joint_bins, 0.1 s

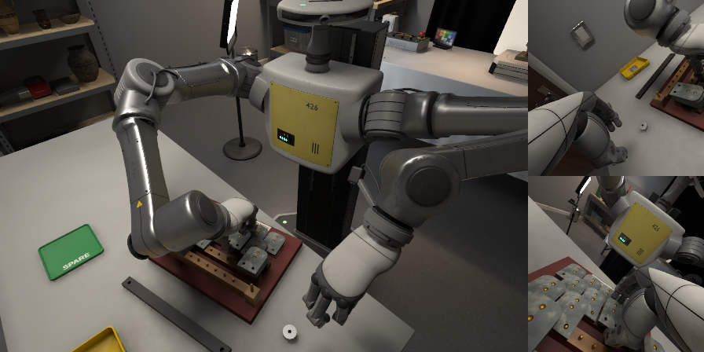R joints 109 20 -108 68 -25 96 46, 481 73 50, -10 -3 -99, -99 -13 11, 52, tips 13 17 134, 26 85 135, 7 85 135, -11 45 62. L joints 128 101 -122 139 77 -50 54, 527 330 127, 0 0 -100, -97 23 0, 35, tips 14 -25 134, 25 -76 135, 7 -77 135, -11 -43 71. Torso joints 557. Base. Camera 772 408 589, -58 -50 -64, -63 78 -4

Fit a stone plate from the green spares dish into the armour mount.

128 128 128 128 128 128 128 92 128 128 128 128 128 128 128 128 128 128 128 128 128 128 128 128 128 128 128 88 128 128 128 128 128 128 128 128 128 128 128 128 128 128 128 128
